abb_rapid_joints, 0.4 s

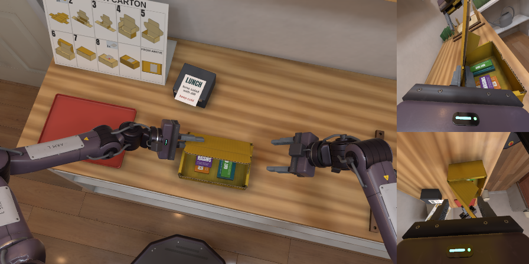R joints 72 63 -77 91 -65 30 32, 507 -207 1068, 1 69 -72, -100 1 -1, 69. L joints 73 49 -112 96 6 25 -153, 513 13 1023, 21 -93 -31, -82 0 -58, 8. Torso joints 850. Base. Camera 217 -52 2023, 31 7 -95, 22 -98 0
T_ROB_R: MoveAbsJ [71.9,62.9,-76.7,90.9,-65.3,30.0,31.6], vmax, fine, tool0;
T_ROB_R: g_MoveTo 69.1;
T_ROB_L: MoveAbsJ [72.8,49.2,-111.8,95.9,6.0,24.8,-153.5], vmax, fine, tool0;
T_ROB_L: g_MoveTo 8.3;
Set_torso [850.0];
Set_base [0.0,0.0,0.0];

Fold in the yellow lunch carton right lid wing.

T_ROB_R: MoveAbsJ [91.3,55.0,-83.9,100.4,-75.8,21.0,50.0], vmax, fine, tool0;
T_ROB_L: MoveAbsJ [72.3,48.8,-111.8,95.3,6.4,25.0,-153.4], vmax, fine, tool0;
T_ROB_L: g_MoveTo 0.2;
Set_torso [852.7];
Set_base [0.0,-0.1,0.0];
